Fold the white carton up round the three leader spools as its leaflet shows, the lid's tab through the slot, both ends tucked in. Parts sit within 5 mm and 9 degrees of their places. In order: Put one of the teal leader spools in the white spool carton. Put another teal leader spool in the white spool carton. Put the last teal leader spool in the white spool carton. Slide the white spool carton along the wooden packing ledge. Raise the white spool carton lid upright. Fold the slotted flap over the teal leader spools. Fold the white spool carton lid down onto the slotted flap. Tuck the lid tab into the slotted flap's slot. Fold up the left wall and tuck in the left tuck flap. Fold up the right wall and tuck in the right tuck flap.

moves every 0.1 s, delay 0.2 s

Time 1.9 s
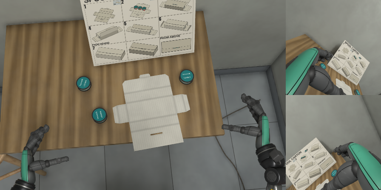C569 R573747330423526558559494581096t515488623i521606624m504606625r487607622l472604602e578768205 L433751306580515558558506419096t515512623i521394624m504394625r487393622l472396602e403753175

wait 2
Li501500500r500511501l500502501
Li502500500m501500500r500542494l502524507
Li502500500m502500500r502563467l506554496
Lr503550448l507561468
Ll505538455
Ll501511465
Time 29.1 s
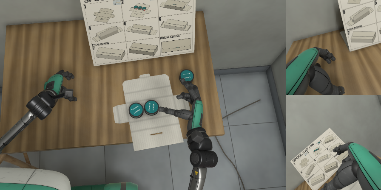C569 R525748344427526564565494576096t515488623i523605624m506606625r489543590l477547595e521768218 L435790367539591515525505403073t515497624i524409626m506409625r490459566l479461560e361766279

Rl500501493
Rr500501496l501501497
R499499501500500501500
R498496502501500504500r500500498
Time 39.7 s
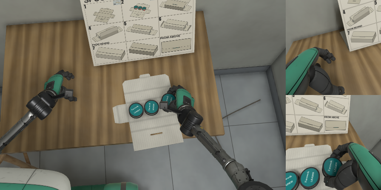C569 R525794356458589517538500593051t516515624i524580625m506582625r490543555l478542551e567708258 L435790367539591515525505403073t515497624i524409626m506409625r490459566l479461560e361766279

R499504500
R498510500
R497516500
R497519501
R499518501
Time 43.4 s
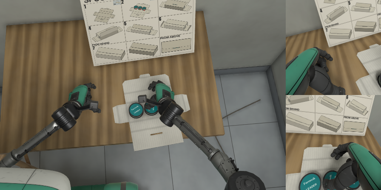C569 R507797360459591508528504596059t515510625i524584625m506585625r490540565l479539559e564721266 L462793356544589511520502402053t515499625i515407626m506456574r490459565l478461559e378770278

Ri500501500r500500501 L531509487t500495500m500500497r500500497l500500497
Ri500501500 L521508491500501499500t500501500i501500500m500500501r500500501l500500501
L511505495t500504499i500496499l500500502
Lr500500502
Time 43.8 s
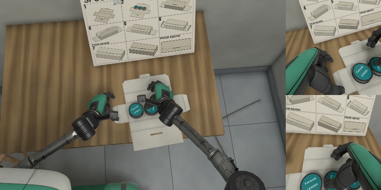C569 R507797360459591508528504596059t515510625i523584625m506584625r490540566l479539559e564721266 L477797349545589509518501402047t515495625i515410626m506456571r490460563l479461557e387771277

hold
hold
hold
hold
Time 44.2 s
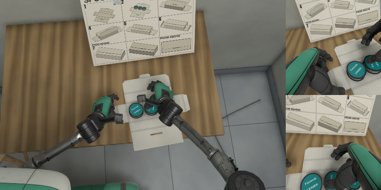C569 R507797360459591508528504596059t515510625i524584625m506584625r490540566l479539559e564721266 L478798348546588509518500402054t515500624i515406625m506456574r490460566l478461560e387771277

hold
L499499500
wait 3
Ri500501500m500499500 L500500500
Rt500495501i498506501m499488496
Rt500488501i495514501m499470480
Rt501486500i494515500m500464462
Rt500487499i494513498m501474460
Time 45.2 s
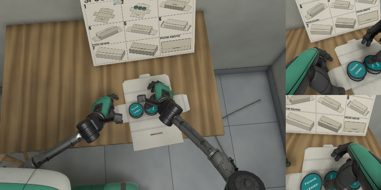C569 R507797360459591508528504596061t515504626i521592627m506569619r490540566l479539559e564721266 L478798348546588509518500402054t515500624i515406625m506456574r490460566l478461560e387771277

Rt500489497i496508497
Rm501497489
Rt500497499m500499494
Rm500501495
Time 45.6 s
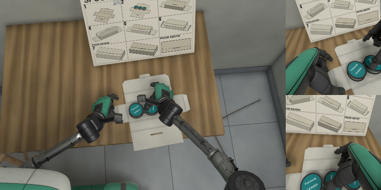C569 R507797360459591508528504596069t515489623i515602625m506543579r490540566l479539559e564721266 L478798348546588509518500402054t515500624i515406625m506456574r490460566l478461560e387771277

hold
hold
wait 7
L500505498
L501511497
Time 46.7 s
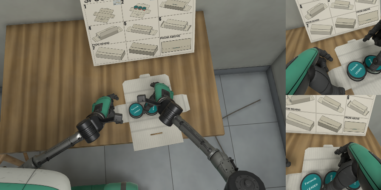C569 R507797360459591508528504596070t515488623i515602625m506544574r490540566l479539559e564721266 L478798348546588509518500402054t515500624i515406625m506456574r490460566l478461560e387771277

L501516497
L501517498
L500515499
L500511499
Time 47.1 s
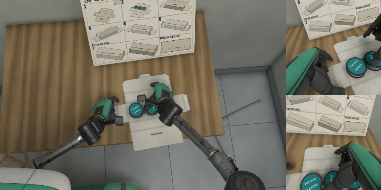C569 R507797360459591508528504596070t515488623i515602625m506544574r490540566l479539559e564721266 L479804347546588509518500402054t515500624i515406625m506456574r490460566l478461560e387772275

hold
hold
hold
Lt498501500
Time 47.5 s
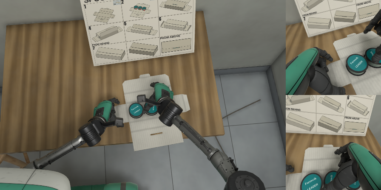C569 R507797360459591508528504596070t515488623i515602625m506544574r490540566l479539559e564721266 L479806347546588508518500402054t516500624i515406625m506456574r490460566l478461560e387773274

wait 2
L500503500
Lt497501500
hold
Lt498494500i500506500
Lt499488500i500512500
Lt499487500i500513500
Lt499487500i500513500
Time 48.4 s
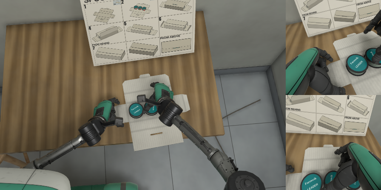C569 R507796360459591508528504596070t515488623i515602625m506544574r490540566l479539559e564721266 L479806347547588508518500402050t516498624i515411625m506456574r490460566l478461560e387773274

R500500501 L500503500t498489500i500506500
Lt498495500i500505500
Lt498497500
Lt499487499i501514499m500500498r500499498l501500498
Lt500477497i502523496m500500497r500500497
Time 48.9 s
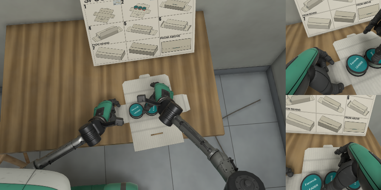C569 R507796360459591508528504596070t515488623i515602625m506544574r490540566l479539559e564721266 L479806347547588509518500402037t517490624i515420625m506456574r490460565l479461559e387773274

L500503499t500473496i503527495r500500497l501499497
Lm500500497r500500497
Lm501500497r500500497l501500498
Lm501500497r500500497l500500498
Lm500500497r500500497l500500498
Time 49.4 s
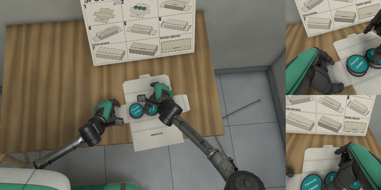C569 R507796360459591508528504596070t515488623i515602625m506544574r490540566l479539559e564721266 L479806347546588509518500402037t517490625i516420626m506456570r490460562l479460556e387773274

hold
Lm500500497r500499497l500499498
hold
Lm500500497l500499498
hold
